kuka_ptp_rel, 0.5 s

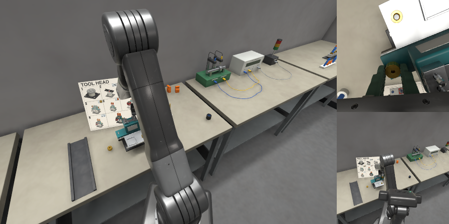R joints -37 40 93 0 47 18, 472 231 122, 0 0 -100, -33 95 0, 25. Torso joints 539. Base. Camera -87 14 736, 72 10 -68, 14 -99 0

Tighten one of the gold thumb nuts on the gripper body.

PTP_REL {A1 -0.11, A2 -0.10, A3 0.25, A4 0.00, A5 -0.29, A6 57.71}
GRIP(0.5)
